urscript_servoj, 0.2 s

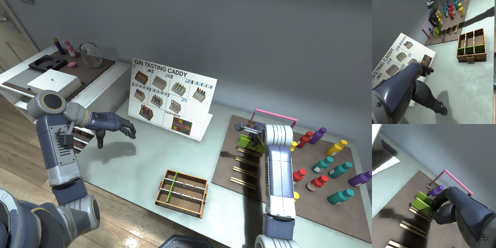R joints 0 16 1 94 -9 -74 14, 536 -225 98, 0 0 -100, 97 -25 0, 0, tips 15 40 124, 24 53 125, 7 53 125, -10 41 58, -21 41 53. L joints 43 29 -13 97 50 -115 -65, 427 300 183, 0 0 -100, -50 87 0, 96, tips 15 12 123, 21 -106 124, 4 -106 125, -13 -107 122, -28 -104 102. Torso joints 635. Base. Camera 109 10 710, 63 8 -78, 12 -99 0
servoj([-0.0046, 0.2860, 0.0090, 1.6450, -0.1582, -1.2984, 0.2452]) # right
rq_move(255) # right
set_thumb([0.015, 0.040, 0.124]) # right
set_index([0.024, 0.053, 0.125]) # right
set_middle([0.007, 0.053, 0.125]) # right
set_ring([-0.010, 0.041, 0.058]) # right
set_little([-0.021, 0.041, 0.053]) # right
servoj([0.7519, 0.5079, -0.2334, 1.6873, 0.8656, -2.0152, -1.1379]) # left
rq_move(0) # left
set_thumb([0.015, 0.012, 0.123]) # left
set_index([0.021, -0.106, 0.124]) # left
set_middle([0.004, -0.106, 0.125]) # left
set_ring([-0.013, -0.107, 0.122]) # left
set_little([-0.028, -0.104, 0.102]) # left
set_torso([0.635])
set_base([0.000, 0.000, 0.0000])

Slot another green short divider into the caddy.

servoj([-0.0053, 0.3171, 0.0066, 1.7068, -0.1431, -1.3894, 0.2132]) # right
set_thumb([0.016, 0.050, 0.120]) # right
set_index([0.023, 0.048, 0.123]) # right
set_middle([0.006, 0.047, 0.123]) # right
set_ring([-0.010, 0.042, 0.056]) # right
set_little([-0.021, 0.042, 0.051]) # right
set_base([0.000, 0.000, 0.0001])
